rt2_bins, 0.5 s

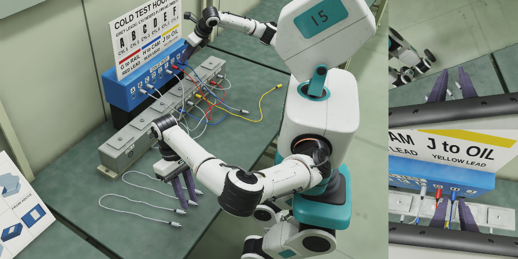R 598 -350 249, 45 -14 -88, -29 -96 0, 27. L 371 347 200, -32 19 -93, 50 87 0, 27. Base. Camera 185 977 1103, 19 -71 -68, -96 -28 1

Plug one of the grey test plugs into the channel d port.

0 82 137 138 128 132 189 202 128 128 128 128 128 128 201 128 128 128
